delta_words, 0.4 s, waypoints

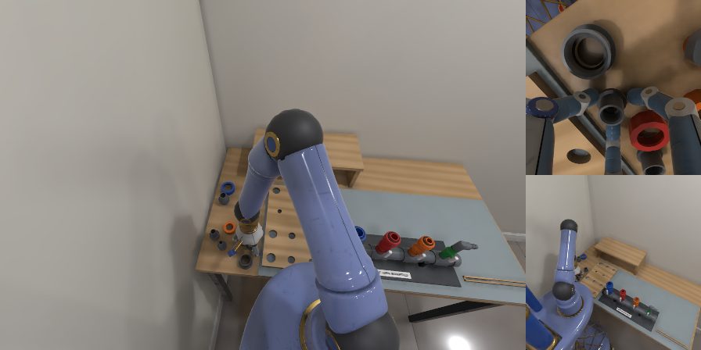R -45 823 322, 0 100 0, -43 0 90, 37, tips 0 -27 146, 23 13 146, -23 13 146. Base. Camera 842, 0 79 62, 100 0 0

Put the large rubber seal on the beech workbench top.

R right 94 up 123 near 7 ccw 8 open 1t500500500i500500500m500500500 B500500500
